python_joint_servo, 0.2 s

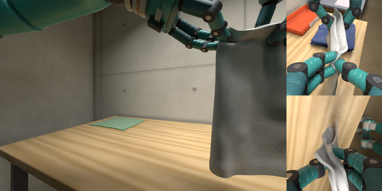R joints -3 136 53 104 -42 87 45, 403 -223 305, 0 14 -99, -100 0 0, 0, tips 0 -10 144, 12 4 145, -12 4 145. L joints 113 55 -58 116 107 -45 89, 403 -116 310, 0 -85 -53, -100 0 1, 0, tips 0 9 145, 12 -4 147, -12 -4 146. Torso joints 401. Base. Head 5 0. Camera 188 7 201, 100 9 0, 9 -100 0
right.servo_j([-0.056, 2.372, 0.917, 1.807, -0.728, 1.521, 0.789])
right.gripper.move(0.000)
right.move_thumb(0.000, -0.010, 0.144)
right.move_index(0.012, 0.004, 0.145)
right.move_middle(-0.012, 0.004, 0.145)
left.servo_j([1.974, 0.966, -1.004, 2.031, 1.861, -0.784, 1.561])
left.gripper.move(0.000)
left.move_thumb(0.000, 0.009, 0.145)
left.move_index(0.012, -0.004, 0.147)
left.move_middle(-0.012, -0.004, 0.146)
torso.move(0.401)
base.move(0.000, 0.000, 0.000)
head.move(0.086, -0.002)

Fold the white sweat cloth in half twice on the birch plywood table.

right.servo_j([-0.058, 2.375, 0.917, 1.803, -0.728, 1.522, 0.788])
right.move_thumb(0.000, 0.015, 0.128)
right.move_index(0.012, -0.016, 0.134)
right.move_middle(-0.012, -0.016, 0.134)
left.servo_j([1.972, 0.965, -1.004, 2.026, 1.864, -0.789, 1.553])
left.move_thumb(0.000, -0.022, 0.125)
left.move_index(0.012, 0.023, 0.131)
left.move_middle(-0.012, 0.019, 0.132)
base.move(0.007, 0.032, -0.056)
